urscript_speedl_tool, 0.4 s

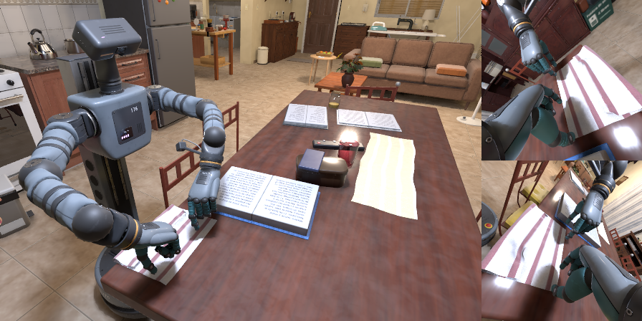R -175 525 437, 12 99 -5, 59 -3 81, 22, tips 15 21 125, 15 72 125, 6 43 74, -10 41 66, -21 39 60. L -98 525 589, 9 99 -5, 32 2 95, 44, tips 15 -6 124, 15 -87 126, 6 -43 74, -10 -40 66, -21 -39 60. Camera 568, 1 50 86, 100 -1 0

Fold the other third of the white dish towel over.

speedl(in_tool([-0.004, 0.000, 0.001, 0.00, 0.00, 0.00]), a=5) # right
rq_move(198) # right
set_thumb([0.000, 0.000, 0.000]) # right
set_index([0.000, 0.000, 0.000]) # right
set_middle([0.000, 0.000, 0.000]) # right
set_ring([0.000, 0.000, 0.000]) # right
set_little([0.000, 0.000, 0.000]) # right
speedl(in_tool([-0.004, 0.000, 0.001, 0.00, 0.00, 0.00]), a=5) # left
rq_move(137) # left
set_thumb([0.000, 0.000, 0.000]) # left
set_index([0.000, 0.000, 0.000]) # left
set_middle([0.000, 0.000, 0.000]) # left
set_ring([0.000, 0.000, 0.000]) # left
set_little([0.000, 0.000, 0.000]) # left
